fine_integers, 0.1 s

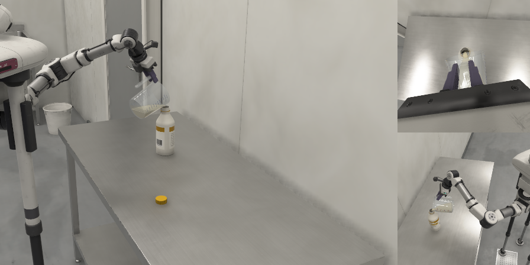R 750 -358 370, 48 -25 -84, -44 -90 1, 22. Camera -1137 -1161 899, 89 28 -35, 31 -95 3
74970,-35754,36990,28147,-6575,8287,2187

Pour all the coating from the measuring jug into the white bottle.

74979,-35766,37197,28204,-6580,8107,13
